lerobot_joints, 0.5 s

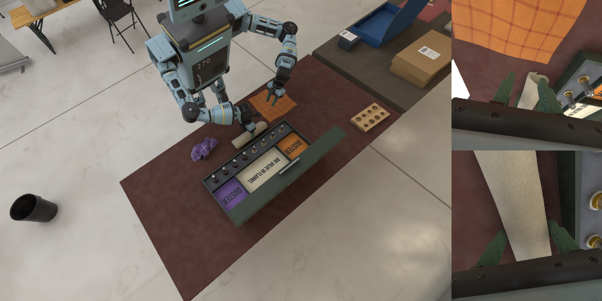R joints 79 14 -90 78 -121 76 -22, 508 -39 828, 17 0 -99, 99 1 17, 73. L joints 82 48 -82 102 87 -70 -39, 458 181 923, 0 -34 -94, 100 0 0, 40. Torso joints 494. Base. Camera 1061 -513 2036, -41 21 -89, 60 80 -9
{"right_j1.pos": 79.1, "right_j2.pos": 13.9, "right_j3.pos": -90.1, "right_j4.pos": 77.8, "right_j5.pos": -121.0, "right_j6.pos": 75.6, "right_j7.pos": -22.4, "right_grip.pos": 67, "left_j1.pos": 82.3, "left_j2.pos": 48.2, "left_j3.pos": -82.0, "left_j4.pos": 102.0, "left_j5.pos": 87.3, "left_j6.pos": -69.5, "left_j7.pos": -39.1, "left_grip.pos": 36, "t1.pos": 493.6, "forward.pos": 0.0, "left.pos": 0.0, "turn_left.pos": 0.0}

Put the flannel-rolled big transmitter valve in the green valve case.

{"right_j1.pos": 78.9, "right_j2.pos": 12.7, "right_j3.pos": -90.1, "right_j4.pos": 74.4, "right_j5.pos": -120.9, "right_j6.pos": 74.4, "right_j7.pos": -24.2, "right_grip.pos": 65, "left_j1.pos": 82.3, "left_j2.pos": 48.1, "left_j3.pos": -82.0, "left_j4.pos": 102.0, "left_j5.pos": 87.3, "left_j6.pos": -69.5, "left_j7.pos": -39.1, "left_grip.pos": 36, "t1.pos": 493.6, "forward.pos": -0.1, "left.pos": -0.2, "turn_left.pos": 0.0}
